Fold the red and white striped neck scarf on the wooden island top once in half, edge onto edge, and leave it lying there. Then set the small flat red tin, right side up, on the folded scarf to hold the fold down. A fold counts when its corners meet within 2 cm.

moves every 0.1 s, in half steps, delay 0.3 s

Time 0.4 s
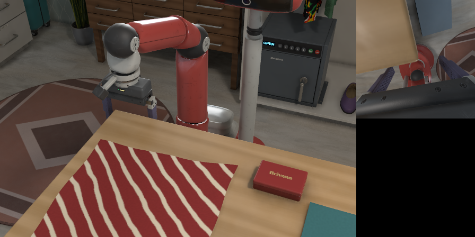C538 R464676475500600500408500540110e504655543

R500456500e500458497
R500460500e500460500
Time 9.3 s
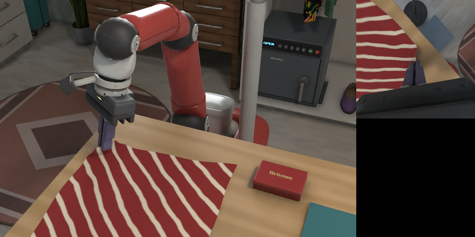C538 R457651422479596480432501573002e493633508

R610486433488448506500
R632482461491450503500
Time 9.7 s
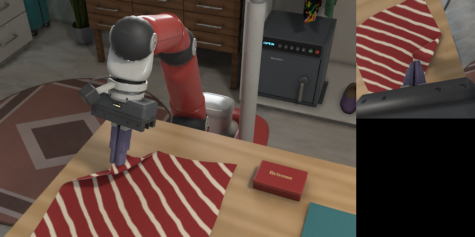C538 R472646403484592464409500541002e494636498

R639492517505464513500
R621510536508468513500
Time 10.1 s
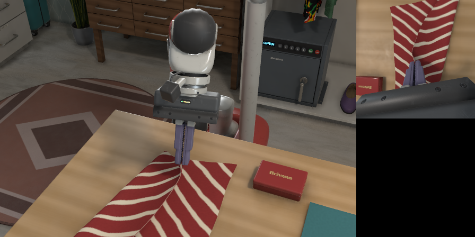C538 R503643401489591460401493512002e502636499

R502558543514470512500
R495556535512470511500
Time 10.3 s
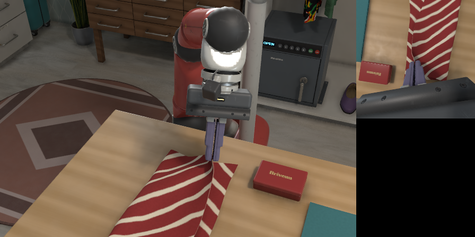C538 R513646406488592462401487500002e504634504

R495536521508480506500
hold
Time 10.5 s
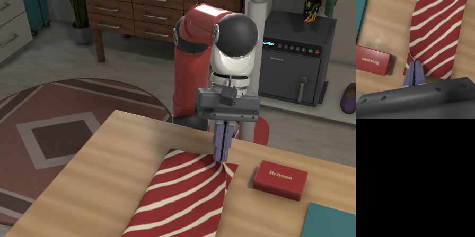C538 R513652411488593465402483488002e504632510

hold
hold
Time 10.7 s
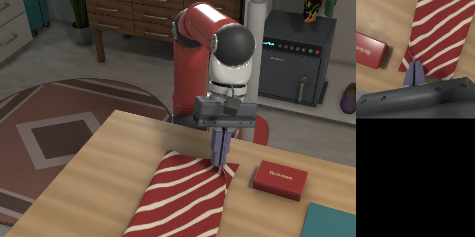C538 R513657413488594467404480480002e503631513

R499498504500500500524
hold
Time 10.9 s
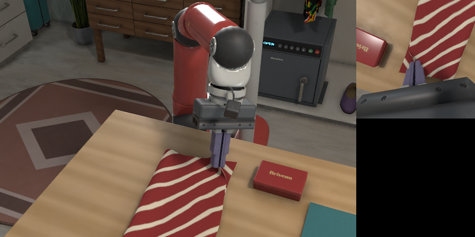C538 R513657413488594467404481479002e503631513

hold
R499498502
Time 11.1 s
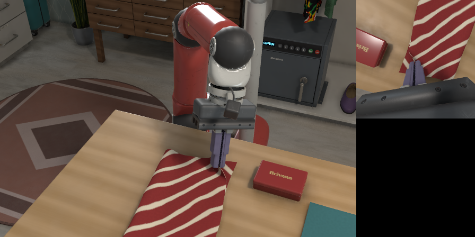C538 R513657413488594467404481479005e503631513

R500498503
R507496505
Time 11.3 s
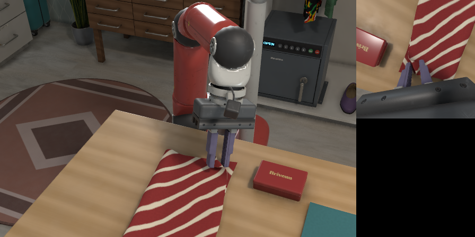C538 R513657413488594468404481479026e503631513

R513490509
R513482509500502493500
R507472507502504487500
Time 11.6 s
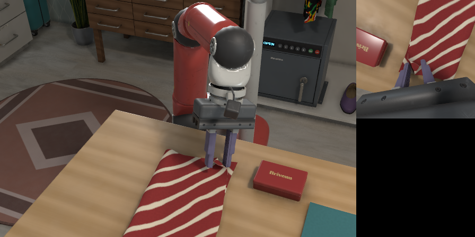C538 R513657413488594468404481479026e503631513

R494468501504506481500
R486470495503506478500
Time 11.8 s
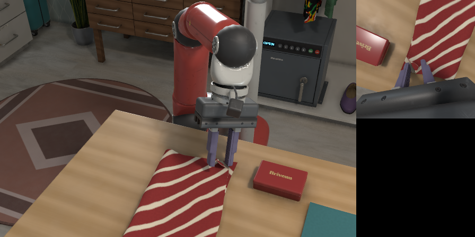C538 R515656414489594468404481479026e504631513

R485476494504504481500
R490482498502502487500
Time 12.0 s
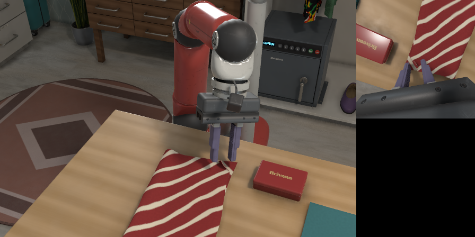C538 R515653415494595469403487481026e503632511

R494490501
hold
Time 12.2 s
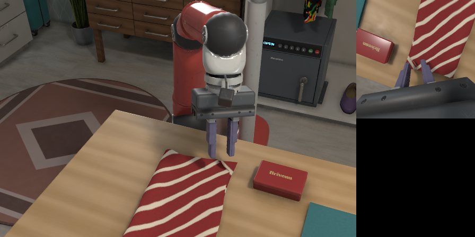C538 R514650414501595470402495483026e502632508

hold
hold
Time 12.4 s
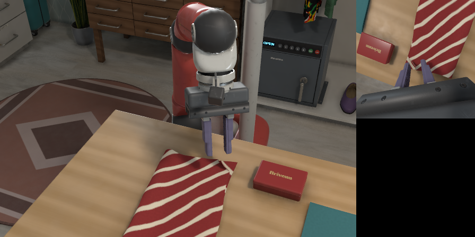C538 R513648413504595471401499483026e502633508

R489508495503502500474
R478518490506502499500
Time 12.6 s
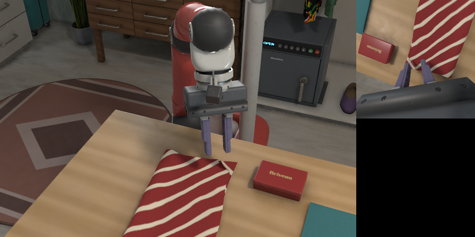C538 R513648413504595471401499483026e502633508

R472532488506500499500
R475538490504498501500
R485534494
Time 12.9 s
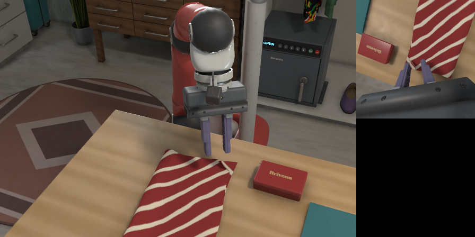C538 R511649412504596472401500484015e501633506

R497528500
R515514510
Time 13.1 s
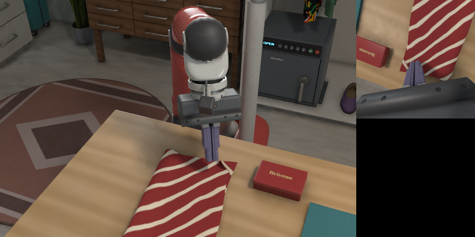C538 R508653411505596474401500484000e500633505

R531502519
R542496524
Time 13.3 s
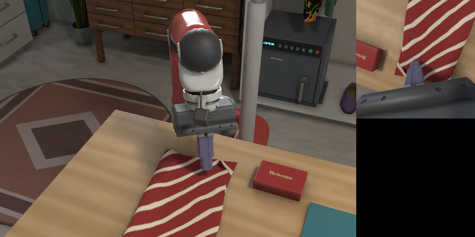C538 R507657410504597475401500483000e500633506

R544498528
R545498526
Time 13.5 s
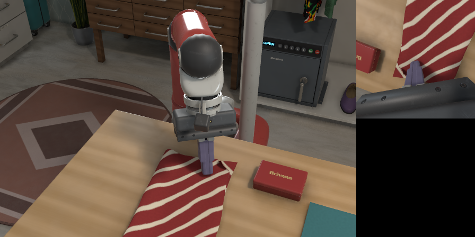C538 R509658411504597475401500483000e501632508

R542494524
R526482516
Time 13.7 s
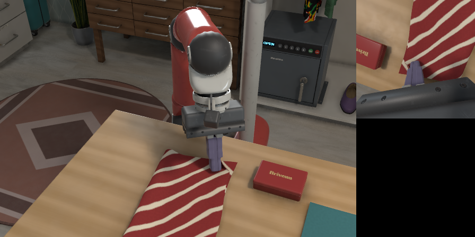C538 R514658414504597475401500483000e502632511

R509466504
R501450488498502499500
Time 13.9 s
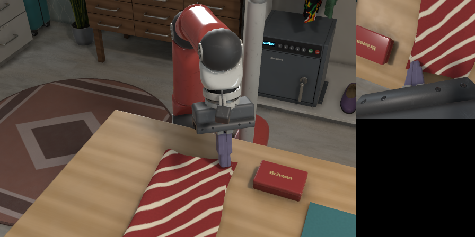C538 R519658416504597474401500483000e503631513

R502442480496502499500
R503452478496500499500
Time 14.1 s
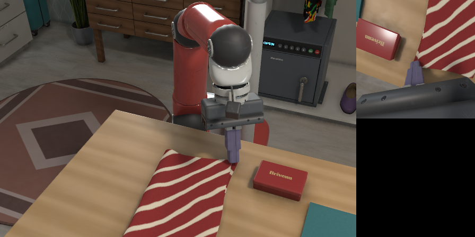C538 R521656418504597475401500483000e503632511

R503468482496500499500
R501484491
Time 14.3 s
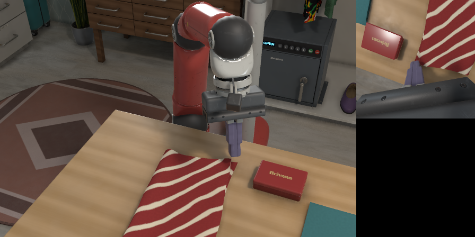C538 R522650416504596474401500484000e504633506

R500492500
hold
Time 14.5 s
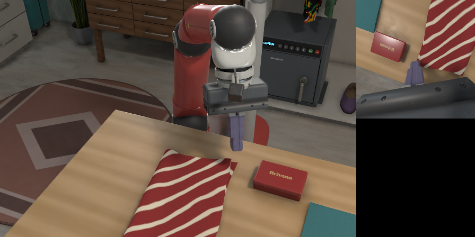C538 R522646413505596472401500484000e504634502

hold
R507502497500506500540
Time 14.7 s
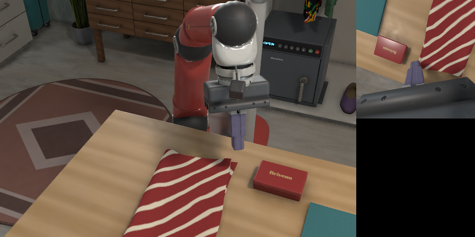C538 R522644412505596472401500484000e504635501

R516504494498516499540
R527508489498524499540
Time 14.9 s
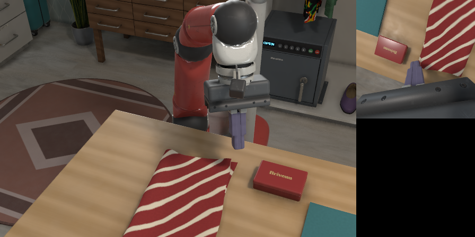C538 R522644412505596471401500484000e504635501

R532510488497528500540
R535514485497532500540
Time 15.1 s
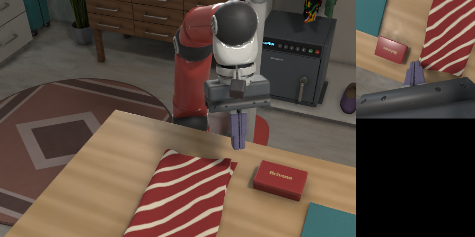C538 R523645412504596471401500488015e505635500

R535512485497532500540
R535514485497532500540
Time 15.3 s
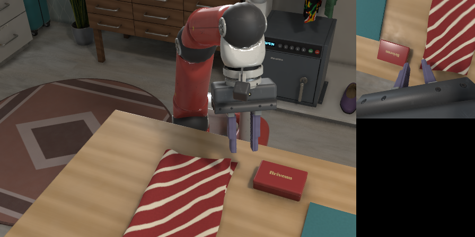C538 R527646410501596470400500497044e507636499

R535518485497532500531
R532520486497530500500
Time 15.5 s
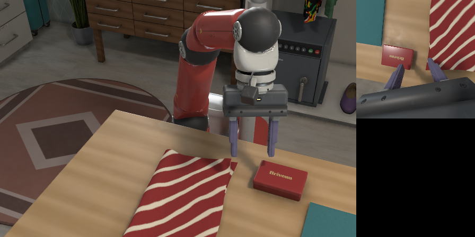C538 R531647408497595470400500510072e510637497

R529524486498528499500
R522526486498522499500
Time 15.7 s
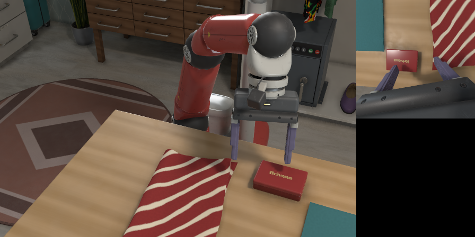C538 R535649406493595469402500521101e513638494

R515526489497516500500
R505530489
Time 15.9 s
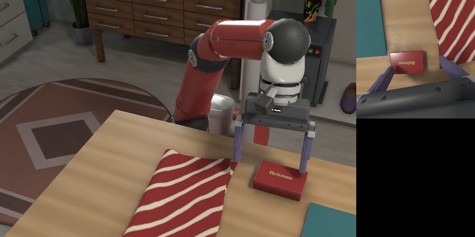C538 R538652405490595470405500532110e515640492

R497536491503504502500
hold
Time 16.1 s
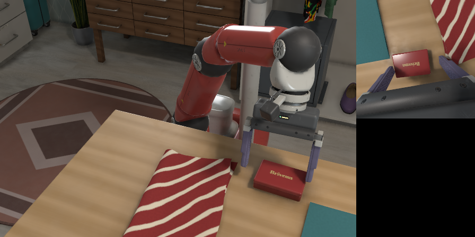C538 R541653404488594469408501539110e516640491

R496502502500500503500
hold
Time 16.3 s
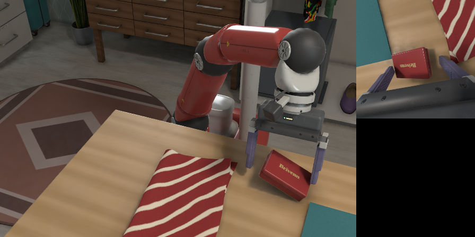C538 R541656402488594469409502541110e516640492

hold
hold
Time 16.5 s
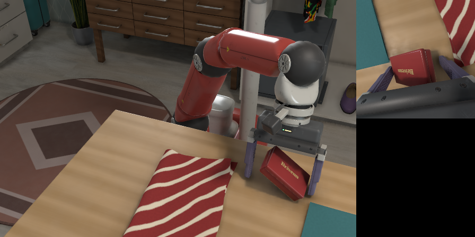C538 R541659402487595470409501542110e516640492

hold
hold
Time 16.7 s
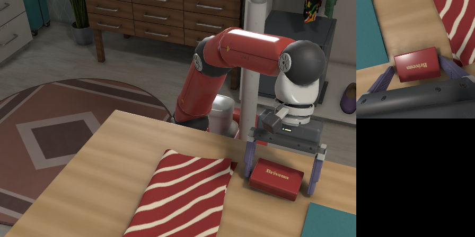C538 R541658402487594470409500542110e516640492

R500498503
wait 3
R499498502500500500471
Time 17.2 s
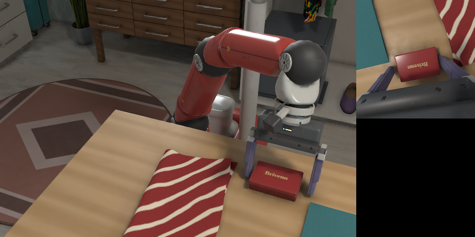C538 R541658402487594470409500542110e516640491

hold
hold
R499498504
